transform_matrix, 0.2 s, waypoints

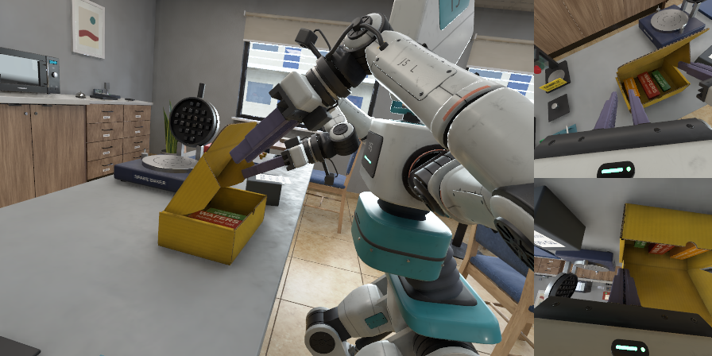R 444 38 130, 86 -8 -50, 10 100 2, 2. L 404 273 223, 65 -17 -74, -33 -94 -7, 26. Base. Camera 286 770 319, 14 -96 -25, -97 -18 14
right matrix: -0.493 0.096 0.865 0.444 0.061 0.995 -0.076 0.038 -0.868 0.015 -0.497 0.130; gripper: 0.002
left matrix: 0.681 -0.328 0.655 0.404 -0.288 -0.942 -0.172 0.273 0.673 -0.072 -0.736 0.223; gripper: 0.026
base: 0.000 0.000 0.000

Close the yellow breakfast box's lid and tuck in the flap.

right matrix: -0.497 0.098 0.862 0.444 0.063 0.995 -0.076 0.038 -0.866 0.017 -0.501 0.129; gripper: 0.000
left matrix: 0.570 -0.590 0.572 0.411 -0.560 -0.788 -0.255 0.259 0.602 -0.175 -0.779 0.280; gripper: 0.066
